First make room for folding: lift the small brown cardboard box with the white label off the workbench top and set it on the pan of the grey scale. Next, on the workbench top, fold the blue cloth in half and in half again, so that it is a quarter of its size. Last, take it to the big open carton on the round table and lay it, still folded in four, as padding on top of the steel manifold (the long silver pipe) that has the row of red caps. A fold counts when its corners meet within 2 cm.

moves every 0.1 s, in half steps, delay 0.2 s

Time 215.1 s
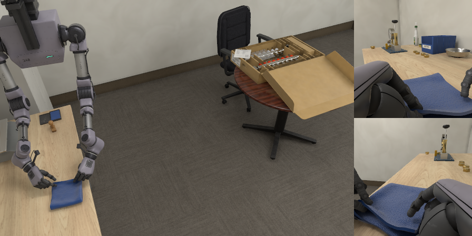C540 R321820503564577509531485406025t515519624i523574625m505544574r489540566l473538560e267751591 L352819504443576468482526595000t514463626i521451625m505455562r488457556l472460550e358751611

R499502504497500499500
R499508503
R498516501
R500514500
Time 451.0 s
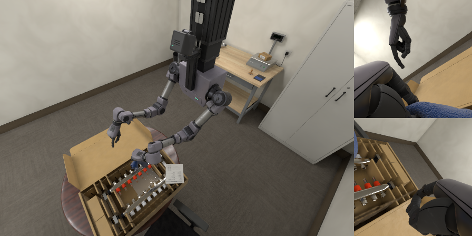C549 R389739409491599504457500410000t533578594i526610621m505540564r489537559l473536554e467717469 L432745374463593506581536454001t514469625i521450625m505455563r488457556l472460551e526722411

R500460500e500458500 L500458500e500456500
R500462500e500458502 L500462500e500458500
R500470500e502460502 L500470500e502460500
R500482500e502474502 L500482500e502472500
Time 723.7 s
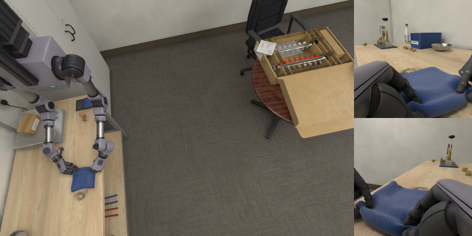C563 R285844323564576493519474405000t516537625i521556627m505544575r489540566l473538560e245775419 L315845325437576484507525596002t517465626i522440627m505457574r489460566l473463560e340775425

Rt501516495i499483494r500500497l500500497 Lt500485495i499514495m500500497r500500497l500500498
Rm500500497r500500497 L500502500t500481494i499516494l500500497
R500500500t501515495m500500497r500500497l500500498 L500500500498500501500m500500497r500500497
Rt501516495m500500497r500500497l500500498 Lm500500497r500500497l500500497
Ri499485494m500500497r500500497l500500498 Lm500500497r500500497
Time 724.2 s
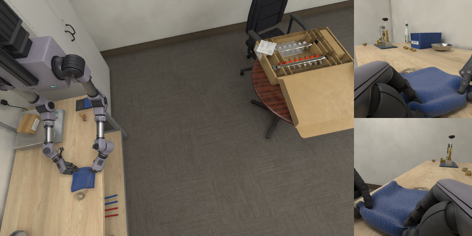C563 R285844323564576493519474405000t515537625i521553626m505544572r489541563l473538557e245775419 L315845325437576484507525596000t516463625i521441627m505456572r489460564l473463558e340775425

Rm500500497r500500497l500500498 Lm500500497r500500497l500500498
Rt501517495i499484494m500500497r500501497l500500498 Lm500500497r500500497l500500498
Rm500500497r500501497l500501498 Lm500500497l500499498
Rm500500497l500501498 Lm500500497r500499497l500499498
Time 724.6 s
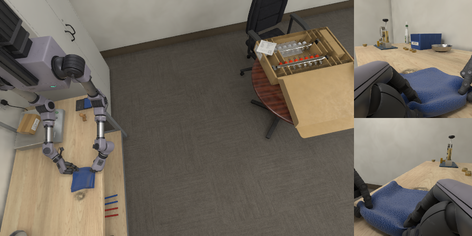C563 R285844323564576493519474405000t515537626i521552626m505544568r489541560l473538555e245775419 L315845325437576484506526596000t515462625i521441627m505456568r489460560l473463555e340775425

Rr500501498 Lm500500497l500499498
R500500500t501512496i499489496m500500499r500500501
R500498500t500499498i500503499m500500505r500499505l500499503 Lm500499498r500499499l500499499
R502494499t500487499i502518501m500498508r500500507l500500506 Lr500498499l500499499
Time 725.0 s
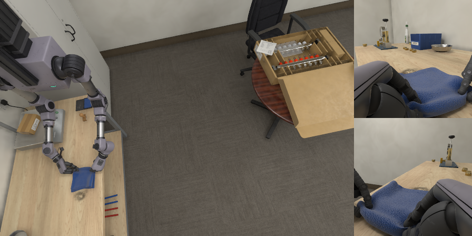C563 R285844323564576493519474405000t515537626i521553626m505544564r488542557l473539552e245775419 L315845325437576484506526596000t515461625i521441627m505456565r488459557l473462553e340775425

R502490499t500484499i502519499m500499508r500500507l500500506 Lm500499499l500499499
R501486502t500485499i502518498m500501506r500499505l500500504 Ll500499499
R500482504t500493500 Lt501488496i499513495
R500484504i500502500 Lt501491498i499510497m500500501
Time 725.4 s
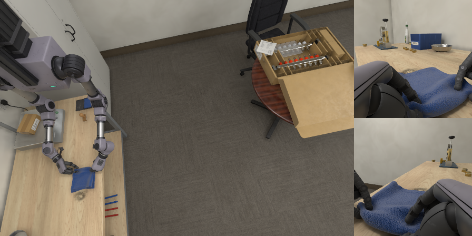C563 R285843323564576493519474405011t515528625i522566627m505542571r489541563l473538558e245775420 L315845325437576484506526596000t515461625i521441627m505455563r488457556l472461551e340775425

Ri500498501 Lt501492498m500500502r500501502l500500502
Li499510497m500501503l500501502
Lt501491497r500501503l500501502
R498500501 Lt502489497i499512496
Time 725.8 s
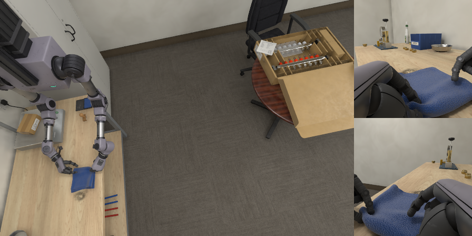C563 R285840324564576493519474405023t515521625i523574625m505544574r489540566l473538559e246775422 L315845325437576484506526596000t514461625i521441627m505455563r488457556l472460551e340775425

R480484505 Lt501491498i499510497r500500501
R450460510501498497500
R426458516504494495500 Lt501491497m500500501l500500501
R414472523508488491500 Li499511496
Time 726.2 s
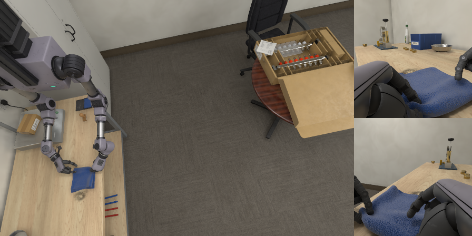C563 R282838325564576493519474405022t515521625i523572626m505544574r489540566l473538559e245775423 L315845325437576484506526596000t514461625i522440627m505456566r488458559l473461553e340775425

R410488528511482487500 Lt502490497i499513496
R407494530512480484500 Lt502488496i499514495m500500499r500500499l500500499
R408498529513478483500 Lt501491497i499511496
R411498530513480483500 Lt501490497
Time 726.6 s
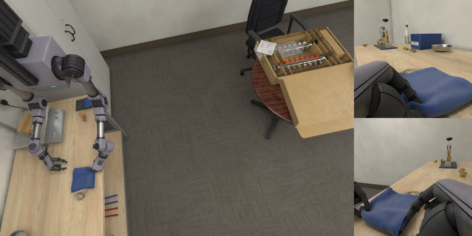C563 R265833330569572503527478406022t515521625i523572626m505544574r489540566l473538559e228775426 L315845325437576484506526596000t514461625i521441627m505456566r488458559l473461554e340775425

R435498518509486488500
R469500510 Lt501491498i499511497r500500501
R497500502501498497500 Lm500500501l500500501
Li499511497
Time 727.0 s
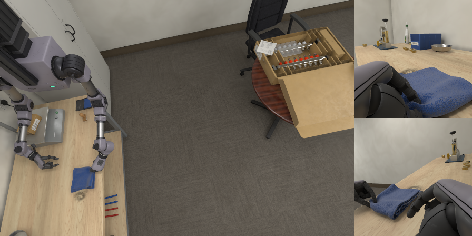C563 R250832335575564517536482408022t515521625i523572626m505544574r489540566l473538559e208771422 L314845325437576484506526596000t514461625i521441627m505456565r488458558l473461553e340775425

Lt502490497i499512496
Rt500501500 Lt502488496i499514495
R517500477505502504500t500505500i500496500 Lt502486496i499515495m500499498r500500499l500500499
R539500446512506509500t500504499i500497499 Lt502489497i499512496r500499498l500499498
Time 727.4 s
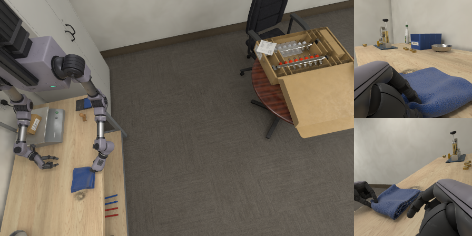C563 R250832336575564517536482408022t515521625i523572626m505544574r489540566l473538559e207771421 L315845325437576484506526596000t514461626i521441627m505456566r488458559l473461554e340775425

R558496424517510513500t500501500i500499500 Lr500500499l500500499
R560496420518512515500t500502500i500498500 Lt502488496i499514495
R559496421518512515500t500502500i500498500 Lt502487496i499515495r500500499
R557498422518512515500t500499500i500501500 Lt502486495i499516494m500500499l500499499
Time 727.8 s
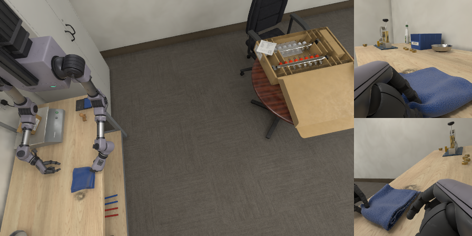C563 R258832325572567519532493406017t515524624i522569625m505544574r489540566l473538559e216773415 L315845325437576483506526596000t514461626i521441627m505455564r488458557l472461552e340775425

R558498419518512515500t500500499i500501500 Lt502484495i498517494
R558498419518510515500t501504499i500496499m500500499 Lm500500499
R560500420516510516500t501510498i499491498m500500497r500500497l500500498 Lm500500499
R562506423515510514500t501511498i499489498 Lr500499499
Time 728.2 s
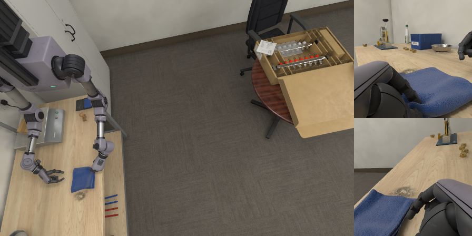C563 R269832309567571523524508403016t515525624i522569625m505544574r489540566l473538559e232773401 L315845325437576483506526596000t514461625i521441627m505455564r488458556l472460551e340775425

R565522436510506510500t499497501i500503501m500500501r500500501l500500501
R565540448506504506500t499493502
R549536468
R523518487
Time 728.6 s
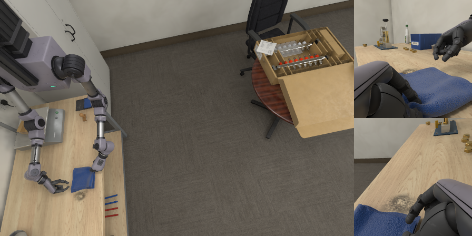C563 R282835294563573526519519404007t515531623i522563624m505544573r489540565l473538559e245767382 L315845325437576483506526596000t514461626i521441627m505455563r488457556l472460551e340775425

hold
hold
R500512500498500501500
R499522498497500504500
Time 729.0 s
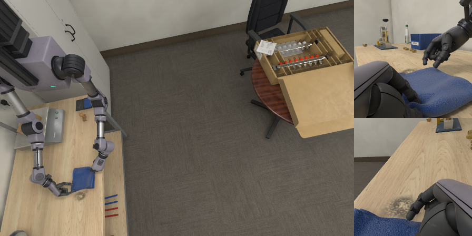C563 R286838291562574526518519403015t515526625i522567625m505544574r489540566l473538560e248761373 L315845325437576483506526596000t514461626i521441627m505455563r488457556l472460551e340775425

R499524498
R500518500
R498514501
R500510500
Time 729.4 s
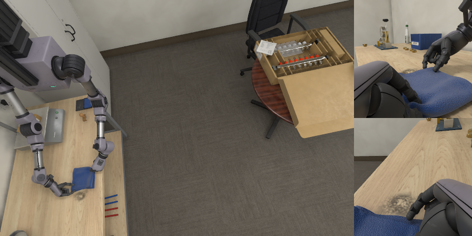C563 R286842291561575525517519403015t515526625i522567625m505544574r489540566l473538560e248760371 L315845325437576483506526596000t514461626i521441627m505455563r488457556l472460551e340775425

hold
hold
hold
R498502505502502499500t500503500
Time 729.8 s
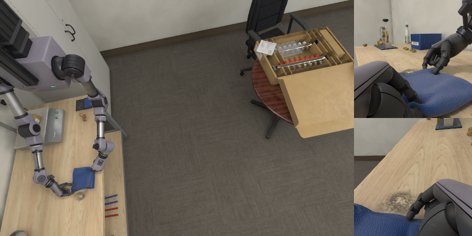C563 R286844291561575525517519403015t515526625i522567625m505544574r489540566l473538560e248758368 L315845325437576483506526596000t514461626i521441627m505455563r488457556l472460551e340775425

R499500507503502498500t500506500i500496500
R499500510t500506500
R498500508t499505500
R499500510497500499500t499505499i499496500
R500498509496500497500t499505500i499496500
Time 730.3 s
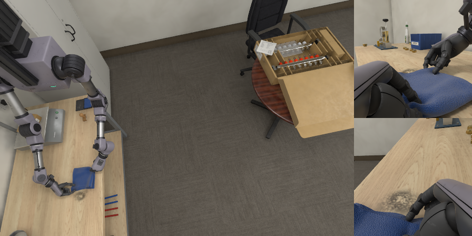C563 R286844292562574526516520403010t516530625i522565625m505544574r489540566l473538560e248759370 L315845325437576483506526596000t514461626i521441627m505455563r488457556l472460551e340775425

R499500510495500498500i499495500
R498498508495500498500t500504500i500495500
R498500508495500498500t500505500i500494500
R498500505495500498500t500505500i500493500
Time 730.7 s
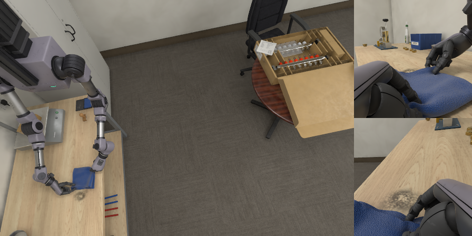C563 R286843293563574524517518403003t515535625i522561626m505544574r489540566l473538560e248762374 L315845325437576484506526596000t514461626i521441627m505455563r488457556l472460551e340775425

Rt499505500i499493500
Rt499507499i499492499
Rt499508499i499490497
R500502500t500506499i500493498
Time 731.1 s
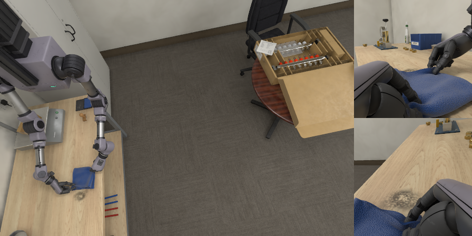C563 R286843294563574522517514402000t516538625i521557627m505544574r489540566l473538560e247764377 L315845325437576484506526596000t514461626i521441627m505455563r488457556l472460551e340775425

Rt501509497i499489496m500500499r500500499l500500499
Rt502514495i499484494m500500497r500500497l500500497
R500500500t502516494i499482493
R500496500m500500497r500500497
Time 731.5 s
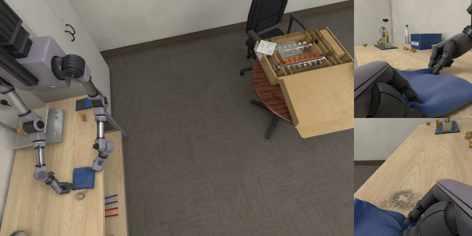C563 R286843294563574522517514402000t515539626i521555627m505544574r489540566l473538560e247763377 L315845325437576483506526596000t514461626i521441627m505455563r488457556l472460551e340775425

R500490500m500500497r500500497l500500498
R501492493m500500497l500500498
R501496486m500500497r500500497l500500498
R502500478m500500497r500500497l500500498
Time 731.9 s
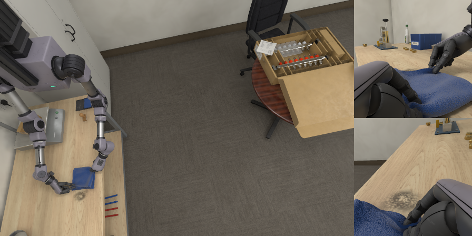C563 R286842294563574522517514402000t514539625i521554627m505544570r489540562l473538556e248764378 L315845325437576483506526596000t514461626i521441627m505455563r488457556l472460551e340775425

R501502481m500500497l500501498
R500502488m500500497r500501497l500501498 Lt502484494i498518493
Rm500500497l500501498
Rm500501498l500501498
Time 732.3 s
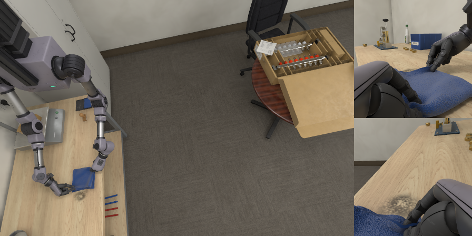C563 R286842291564574522517514402000t514539625i521554627m505544566r489540559l473538554e247761373 L315845325437576483506526596000t514461626i521441627m505455563r488457556l472460551e340775425

Rm500501498r500501499
R500500500r500502499l500501499
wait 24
R499500498
R498502497t502511496i499488495m500499502r500499501l500500501
R499502494t501498499i500502499m500499506r500499505l500499504
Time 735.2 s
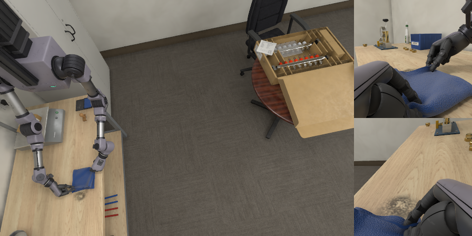C563 R286842290563574522517514402000t514539625i521554626m505545562r488543556l472540551e247760372 L315845325437576483506526596000t514461625i521441627m505455563r488457556l472460551e340775425

R501500493t501485499i501516500m500497508r500497509l501498506
R502498492t502483499i502518499m500500506l500499505
R501498490t501482499i502517499m500500506r500499505l500499504
R501496490t500491500i500507500r500500503l500499503
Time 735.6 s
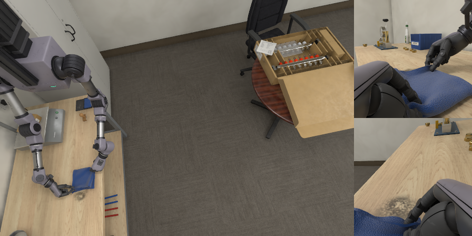C563 R286842289563574522517514402000t514535625i521557626m505543568r488541560l473539555e247759370 L315845325437576483506526596000t514461625i521441627m505455563r488457556l472460551e340775425

R502492487t500497500m500500503
R503490489t500501500i500499500r500500501
R503484489t500502500
R501474490
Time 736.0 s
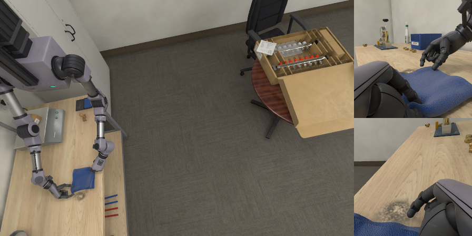C563 R286841287563574522517514402024t515519624i523573626m505543574r489540566l473538559e247757366 L315845325437576483506526596000t514461625i521441627m505455563r488457556l472460551e340775425

R499468494
R499478498
hold
hold
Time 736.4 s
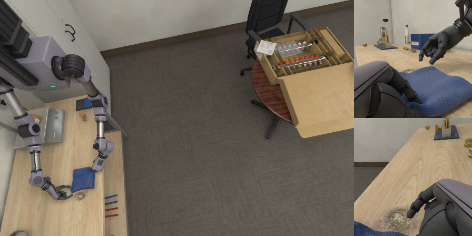C563 R286836285563574522517514402021t515521624i523571625m505543574r489540566l473537559e248758368 L315845325437576483506526596000t514461625i521441627m505455563r488457556l472460551e340775425

hold
R465486511493492492500
R428472520488486486500
R403470527487482485500
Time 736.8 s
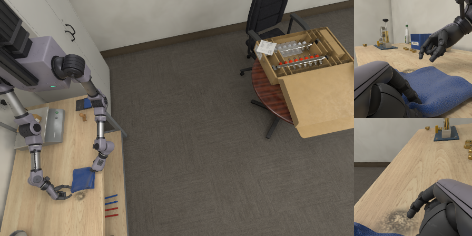C563 R287835285563574522517514402021t515521624i523571625m505543574r489540566l473537559e248759369 L315845325437576483506526596000t514461625i521441627m505455563r488457556l472460551e340775425

R406472528487482485500
R404478529487484485500
R404488533489486485500
R402496534490486487500
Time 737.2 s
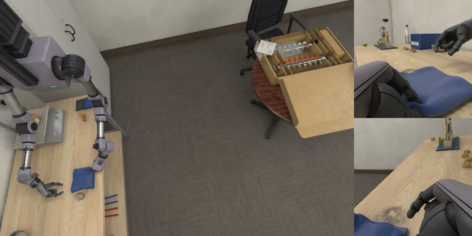C563 R271830289567570522528504404021t515521624i523571625m505543574r489540566l473537559e234764376 L315845325437576484506526596000t514461625i521442627m505455563r488457556l472460551e340775425

R404502533491488489500
R404504533491490489500
R405504535492490491500
R405504535492490491500
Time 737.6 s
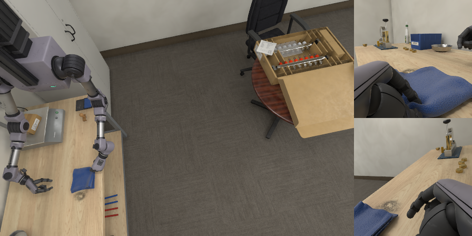C563 R251828296571566524537494407021t515521624i523571625m505543574r489540566l473537559e218763378 L315845325437576484506526596000t514461625i521442627m505455563r488457556l472460551e340775425

R412506531495490491500
R445502520496494493500
R477498508
hold
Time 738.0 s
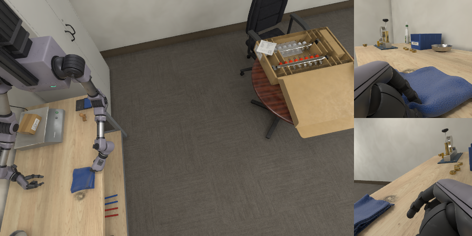C563 R232829303574563525542486410021t515521624i523571625m505543574r489540566l473537559e207757373 L315845325437576483506526596000t514461625i521442627m505455563r488457556l472460551e340775425

Lt502487496i499514495
R504502500501500502500t500497500i500503500 Lt503485495i499516494
R520502507502502503500 Lt503484495i499517494
R538502518502506503500t500498500 Li499518494
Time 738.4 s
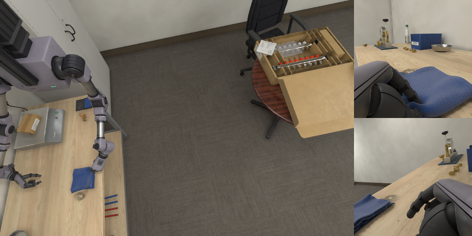C563 R229829305574562525543484411021t515521624i523571625m505543574r489540566l473537559e205755371 L315845325437576483506526596000t514461625i521441627m505455563r488457556l472460551e340775425

R549502525499506503500
R556500526499508503500
R570500530501510506500
R582502539501514506500
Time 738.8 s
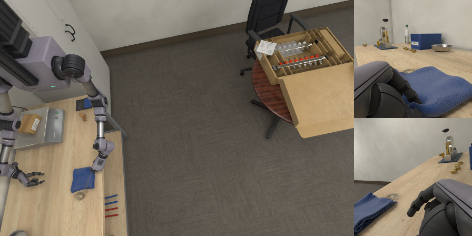C563 R235829307573564524541486410025t515519624i523574625m505543574r489540566l473537559e206762384 L315845325437576484506526596000t514461625i521442627m505455563r488457556l472460551e340775425

R590500541499514507500 Lt503483494
R590500541499514507500
R588500538499514507500
R591506536501514506500
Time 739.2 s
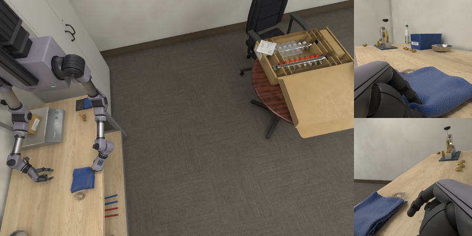C563 R251830314572567518534489407025t515519624i523574625m505543574r489540566l473537559e214771402 L315845325437576484506526596000t514461626i521442627m505455563r488457556l472460551e340775425

R590514530501512506500
R592524521501512506500
R592532517501512506500
R575534511501510506500
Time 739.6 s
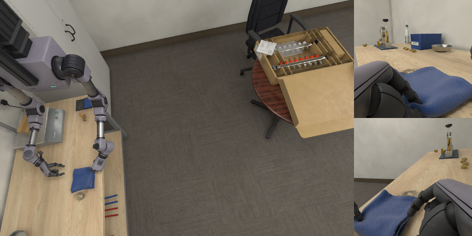C563 R269831321570570512526491404025t515519624i523574625m505543574r489540566l473537559e230775415 L315845325437576483506526596000t514461625i521442627m505455563r488457556l472460551e340775425

R542534506
R512526500
R497514499
hold
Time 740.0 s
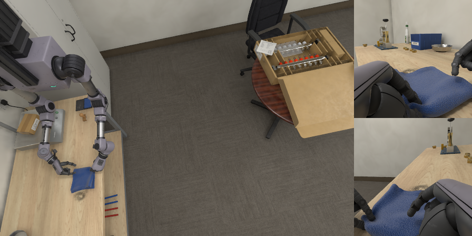C563 R284838323568573508519492402025t515519624i523574625m505543574r489540566l473537559e246775418 L315845325437576483506526596000t514461625i521442627m505455563r488457556l472460551e340775425

hold
R498512501
R499524503
R499524503
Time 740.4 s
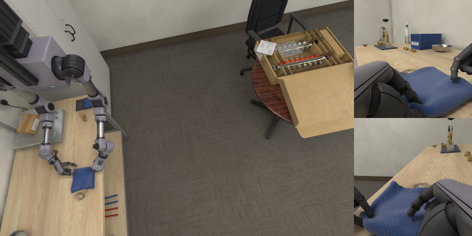C563 R284839323568573508519492402025t515519624i523574625m505543574r489540566l473537559e245775417 L315845325437576483506526596000t514461625i521442627m505455563r488457556l472460551e340775425

R498518501
R498512501
R498510501
hold
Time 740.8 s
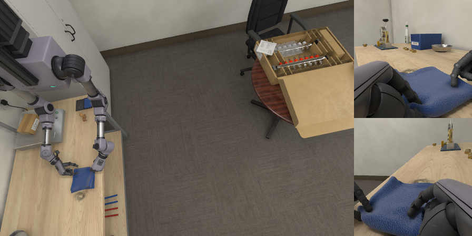C563 R284844323568573508519492402025t515519624i523574625m505543574r489540566l473537559e244775415 L315845325437576483506526596000t514461625i521442627m505455563r488457556l472460551e340775425

R500502500
hold
Ri500499501
Rt500502500
R501502497498500501500t500505500i500496500
R503500496496500500500i500493499
R503500494495500498500t500504500
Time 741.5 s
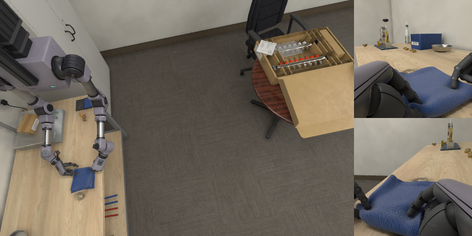C563 R284845323568573508519492402024t515519624i523574626m505543574r489540566l473537559e244775414 L315845325437576483506526596000t514461625i521442627m505455563r488457556l472460551e340775425

R502502495t500504500i500495500
R502502495i500496500
R503500496501500502500t500503500i500496500
R502498495506500503500t500504500i500495500
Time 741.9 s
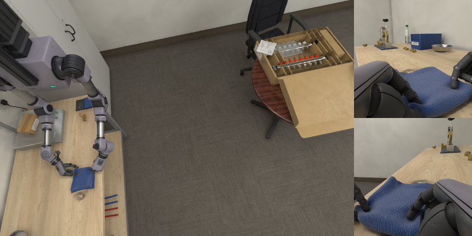C563 R284845322568573505519489402016t515525624i522568625m505543574r489540566l473537559e244775414 L315845325437576483506526596000t514461625i521442627m505455563r488457556l472460551e340775425

R503498494511500503500
R502498492515500506500t500504500i500495500
R502498495518500508500t500504500i500495500
R503496494523500508500t499504500i499495500
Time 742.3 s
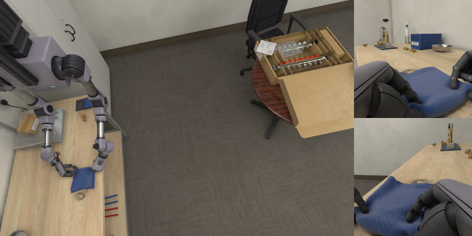C563 R285844321567573508519493402010t515528624i522563626m505543574r489540566l473537559e245774412 L315845325437576483506526596000t514461625i521442627m505455563r488457556l472460551e340775425

R503498494523500508500t499505500i499494500
R502500495517500506500t500505500i500493500
R501500497512500505500t500506500i499493500
Rt500507500i499492499
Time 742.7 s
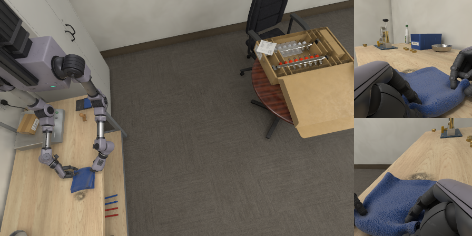C563 R285844319564575519519508402005t515531625i521559626m505543574r489540566l473537559e248774408 L315845325437576483506526596000t514461625i521442627m505455563r488457556l472460551e340775425

Rt500508499i499490497
Rt501507498i500494498
Rt501511497i499490497r500500499
Rt502515496i499485495m500500497r500500497l500500498
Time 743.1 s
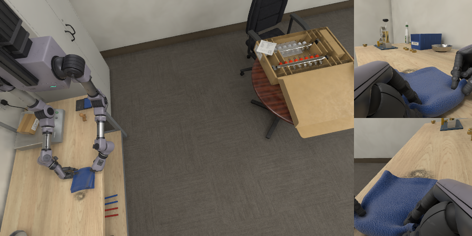C563 R285843319563575522519513403001t514533626i521555627m505543574r489540566l473537559e249773406 L315845325437576483506526596000t514461625i521442627m505455563r488457556l472460551e340775425

R501500502t502517494i499482493 L498498501
R501494502m500500497r500500497l500500497 L500494500
R500488500m500500497r500500497 L499488498
R501484497m500500497l500500498 L501484497t502486496i499514495
